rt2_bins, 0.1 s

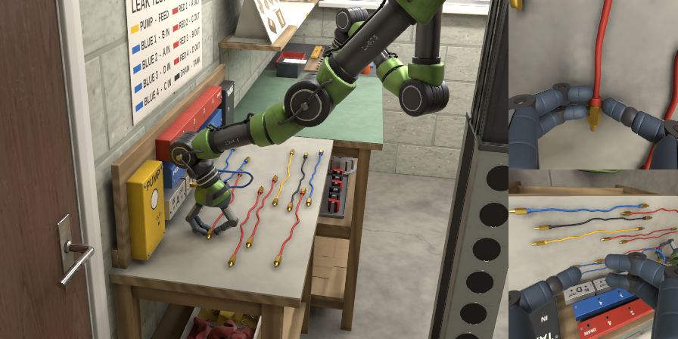R 330 -382 1110, 23 37 -90, -17 93 34, 24, tips 0 -21 130, 12 20 131, -12 20 131. L 554 144 860, 6 0 -100, -100 -2 -6, 12, tips 0 17 127, 12 -9 131, -12 -14 131. Base. Camera 184 1411 1614, 18 -90 -40, -98 -21 2

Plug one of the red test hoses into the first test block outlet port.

0 128 128 128 128 128 128 206 128 128 128 128 128 128 128 128 128 128 128 130 128 128 128 249 128 123 126 128 131 126 128 131 127 128 128 128
